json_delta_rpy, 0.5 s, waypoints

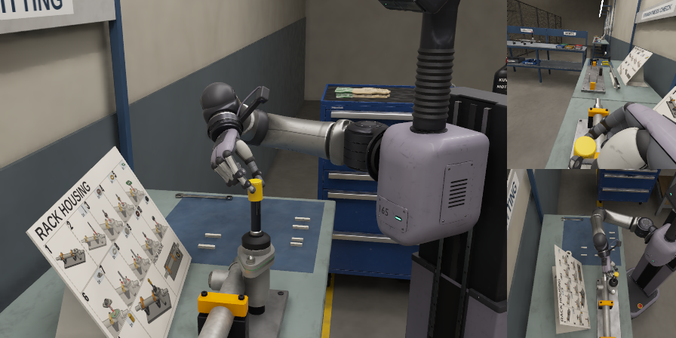R 415 -14 260, -39 59 -71, 82 57 2, 11, tips 13 22 104, 13 54 106, 6 37 55, -8 36 49. Base. Camera 782 759 572, -41 -86 -31, -90 43 -1

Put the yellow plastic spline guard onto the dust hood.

{"arm": {"position": {"x": -0.8, "y": 0.6, "z": -5.0}, "grip": 0.00, "thumb": {"thumb_x": 0.3, "thumb_y": 7.2, "thumb_z": -1.7}, "index": {"index_x": 1.0, "index_y": -7.6, "index_z": -2.0}, "middle": {"middle_x": -0.1, "middle_y": 0.0, "middle_z": 0.4}, "ring": {"ring_x": 0.0, "ring_y": 0.0, "ring_z": -0.1}}}
